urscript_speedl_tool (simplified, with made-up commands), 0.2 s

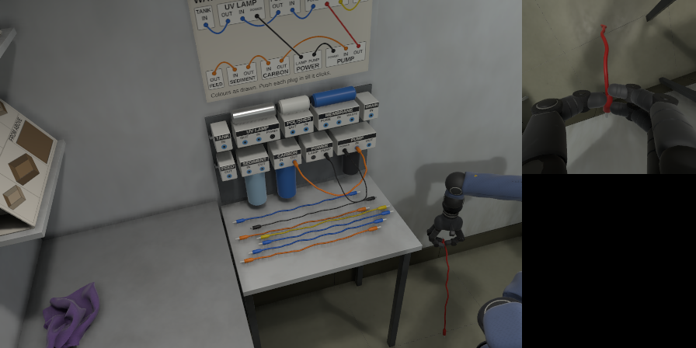R 667 1456 1302, 0 100 0, -98 0 21, 2, tips 0 -15 158, 15 7 162, -15 12 160. Base. Camera 1883, -6 61 79, 100 9 0

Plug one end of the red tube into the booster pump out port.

speedl(in_tool([-0.003, 0.000, -0.035, 0.00, 0.00, 0.00]), a=5)
rq_move(255)
set_thumb([0.000, 0.000, 0.000])
set_index([0.000, 0.000, 0.000])
set_middle([0.000, 0.000, 0.000])
set_base([0.000, 0.000, 0.00])
